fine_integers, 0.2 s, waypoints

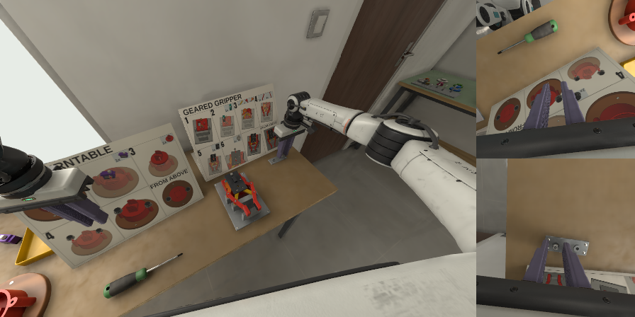R 608 -305 29, 0 0 -100, -30 95 0, 27. L 356 312 171, 0 0 -100, -3 100 0, 21. Base. Head -10 49. Camera 147 -14 568, 65 -12 -75, -17 -98 0
60806,-30527,2886,4766,-31031,-54,2693,35572,31181,17068,517,-31385,62,2104,0,0,0,-1754,8485

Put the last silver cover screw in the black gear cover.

60768,-30524,2452,4586,-31039,-34,0,35563,31189,17066,518,-31320,4,2104,-50,-5,-13,-1647,8484
